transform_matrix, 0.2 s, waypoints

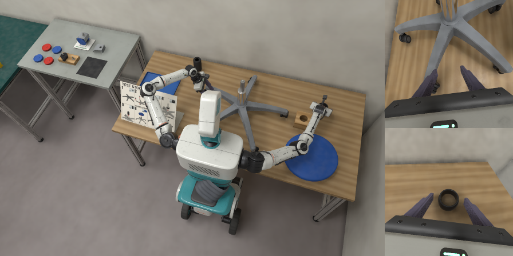R 709 -589 38, 66 -21 -72, -30 -95 0, 98. L 528 150 174, 9 -42 -90, -99 -11 -5, 74. Base. Camera -594 -252 1806, 44 23 -87, 31 -94 -9
right matrix: 0.685 -0.300 0.664 0.709 -0.218 -0.954 -0.206 -0.589 0.695 -0.003 -0.719 0.038; gripper: 0.098
left matrix: 0.074 -0.993 0.092 0.528 -0.900 -0.106 -0.422 0.150 0.429 -0.051 -0.902 0.174; gripper: 0.074
base: 0.000 0.000 0.000

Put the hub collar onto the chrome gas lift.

right matrix: 0.684 -0.302 0.664 0.722 -0.216 -0.953 -0.211 -0.593 0.697 0.001 -0.717 0.024
left matrix: 0.074 -0.993 0.091 0.528 -0.900 -0.106 -0.423 0.150 0.430 -0.051 -0.902 0.174
